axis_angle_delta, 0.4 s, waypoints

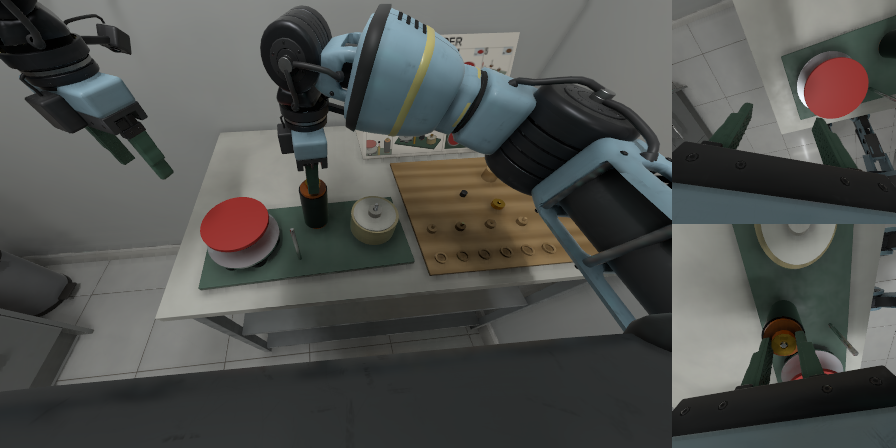R 527 14 147, 0 1 -100, -99 -10 0, 30. L 509 274 223, 0 0 -100, -47 -88 0, 76. Base. Head -5 54. Camera 203 -6 452, 58 -5 -81, -8 -100 0

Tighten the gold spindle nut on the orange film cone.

right position: 0.0 0.0 0.0; rotation: 0.00 0.00 -1.00 27.1; gripper: 2.4
base: 0.0 0.0 0.0
